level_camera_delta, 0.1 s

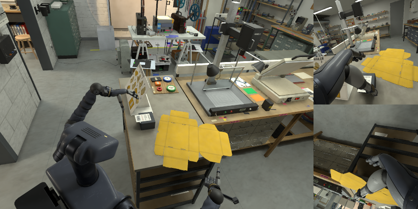R 437 974 553, 33 0 94, 0 100 0, 96, tips 15 -12 123, 21 106 124, 4 106 125, -13 107 122, -28 104 102. L -117 709 865, 58 80 -16, -71 39 -58, 96, tips 15 12 123, 21 -106 124, 4 -106 125, -13 -107 122, -28 -104 102. Base. Camera 1860, 5 63 77, 100 -8 0

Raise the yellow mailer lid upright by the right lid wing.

R500500500500500500500t500500500i500500500m500500500r500500500l500500500 L552513499499506504500
